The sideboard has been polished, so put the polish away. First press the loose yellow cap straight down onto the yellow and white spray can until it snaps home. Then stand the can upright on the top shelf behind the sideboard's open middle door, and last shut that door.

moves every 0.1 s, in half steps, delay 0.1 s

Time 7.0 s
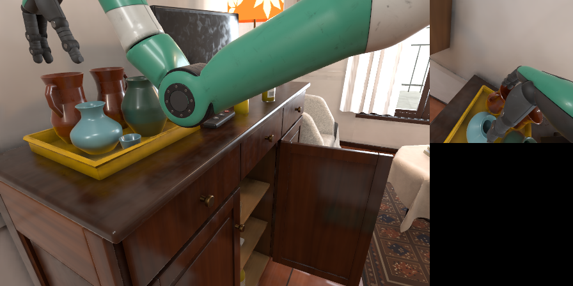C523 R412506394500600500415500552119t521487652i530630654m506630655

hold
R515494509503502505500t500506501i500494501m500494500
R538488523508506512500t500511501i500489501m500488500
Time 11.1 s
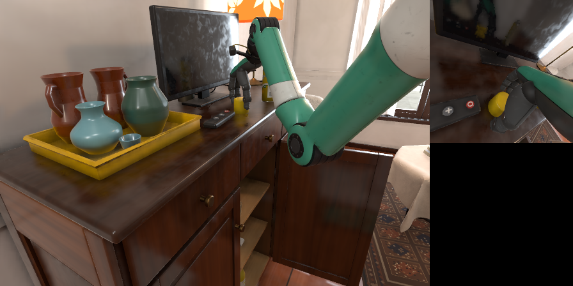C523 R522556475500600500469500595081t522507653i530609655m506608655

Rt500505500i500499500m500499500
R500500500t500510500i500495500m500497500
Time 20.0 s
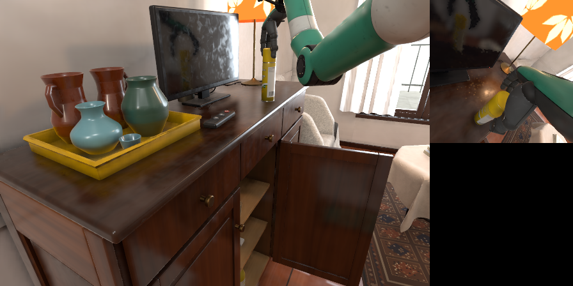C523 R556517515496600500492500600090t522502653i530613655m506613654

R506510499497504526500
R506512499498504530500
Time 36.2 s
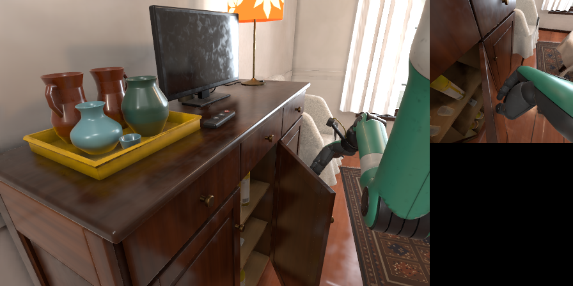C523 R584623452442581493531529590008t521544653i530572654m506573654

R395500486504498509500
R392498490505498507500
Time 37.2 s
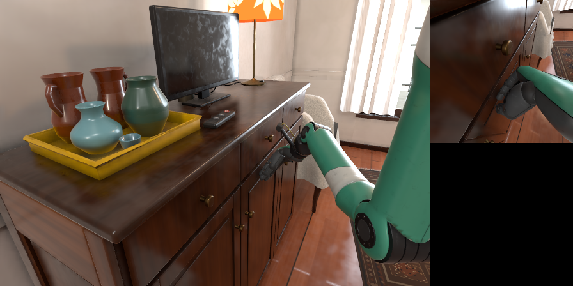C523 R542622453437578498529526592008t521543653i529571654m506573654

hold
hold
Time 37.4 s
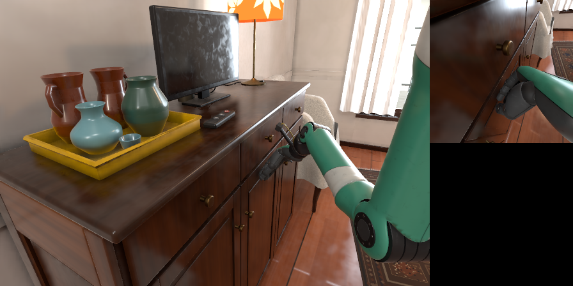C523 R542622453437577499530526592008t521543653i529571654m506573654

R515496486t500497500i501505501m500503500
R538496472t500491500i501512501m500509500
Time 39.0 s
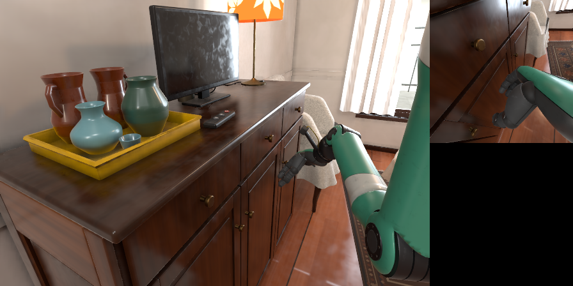C523 R558622443436577499529526592060t521518653i530598655m505598654

done
